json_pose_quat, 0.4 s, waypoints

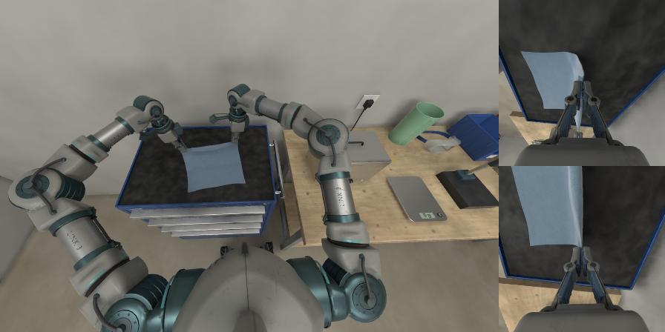R 579 17 79, -2 15 -99, 99 10 -1, 2. L 553 243 80, 3 -16 -99, 99 12 1, 2. Base. Camera 80 -3 648, 53 -5 -85, -9 -100 0
{"right": {"position": [0.579, 0.017, 0.079], "rotation": [0.060, -0.668, -0.741, -0.048], "gripper": 0.002}, "left": {"position": [0.553, 0.243, 0.080], "rotation": [0.061, 0.661, 0.746, -0.050], "gripper": 0.002}, "base": [0.000, 0.000, 0.000]}

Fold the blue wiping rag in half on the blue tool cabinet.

{"right": {"position": [0.581, 0.016, 0.079], "rotation": [0.061, -0.668, -0.741, -0.047], "gripper": 0.000}, "left": {"position": [0.555, 0.243, 0.078], "rotation": [0.060, 0.661, 0.746, -0.051], "gripper": 0.001}}
